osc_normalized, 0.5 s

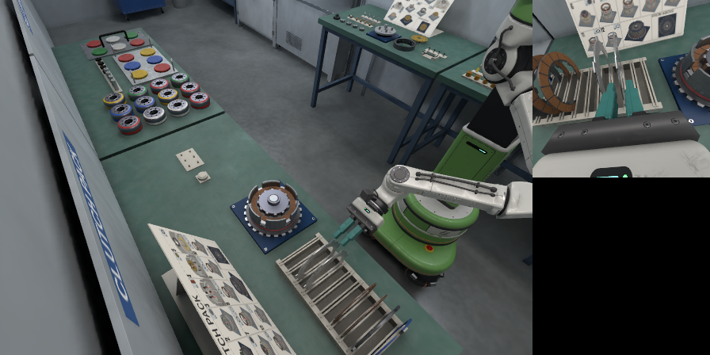R 865 6 993, 87 -1 -50, -1 -100 0, 18. Base. Camera 1280 207 1721, -38 -54 -75, -82 58 1

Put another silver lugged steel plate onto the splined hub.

[0.060, 0.002, -0.035, 0.000, 0.000, 0.000, 0.99, 0.000, 0.000, 0.000]
